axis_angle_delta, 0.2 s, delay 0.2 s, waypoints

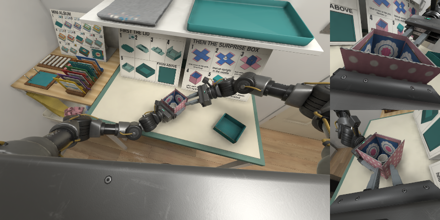R 522 -98 81, -3 83 -56, 100 3 0, 28. L 524 -35 44, 72 -67 -17, -68 -73 0, 100. Base. Head 3 59. Camera 118 4 635, 52 3 -85, 6 -100 0

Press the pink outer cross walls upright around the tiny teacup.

right position: -0.2 0.0 0.0; rotation: -0.23 -0.40 -0.88 0.3; gripper: 2.8
left position: 0.0 0.0 0.0; rotation: -0.94 -0.32 0.07 0.5; gripper: 9.8
base: 0.0 0.0 0.0
head: -0.1 0.0
